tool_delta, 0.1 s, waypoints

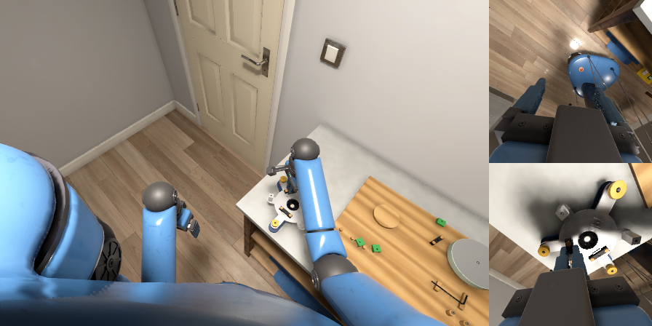R 171 747 389, 0 100 0, 28 0 -96, 11. L -200 726 240, 0 100 0, 95 0 -31, 94. Base. Camera 836, 0 83 56, 100 0 0

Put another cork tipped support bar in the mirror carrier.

R497497500500500500489 L500500499 B500500500
